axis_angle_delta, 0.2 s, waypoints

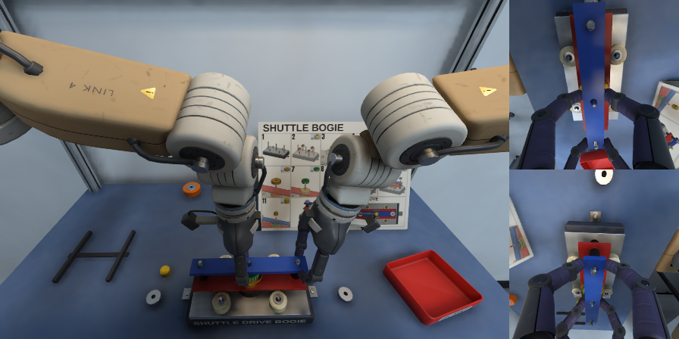R 346 -92 119, 0 21 -98, -100 -1 -1, 23, tips 0 -20 145, 0 20 146. L 345 17 118, 0 -5 -100, 100 1 0, 24, tips 0 20 146, 0 -21 146. Base. Camera 112 -2 506, 81 -1 -59, -1 -100 0

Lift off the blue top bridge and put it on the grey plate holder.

right position: 0.0 0.0 2.0; rotation: 0.07 0.53 0.85 0.5; gripper: 0.9; thumb: 0.0 2.8 -1.4; index: 0.0 -4.1 -2.4
left position: 0.0 0.0 2.0; gripper: 0.9; thumb: 0.0 -2.9 -1.6; index: 0.0 4.0 -2.3
base: 0.1 0.0 0.0
